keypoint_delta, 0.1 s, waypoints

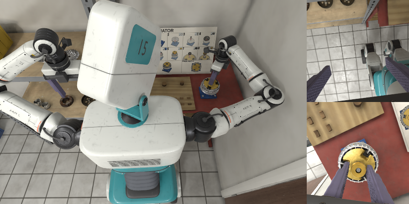R 330 782 666, 0 100 0, 53 0 85, 40. L -326 581 433, 0 100 0, 100 0 4, 128. Base. Camera 912, -2 83 55, 100 2 0

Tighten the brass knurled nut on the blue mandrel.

R500500501526500495475500503 L500500500 B500500500
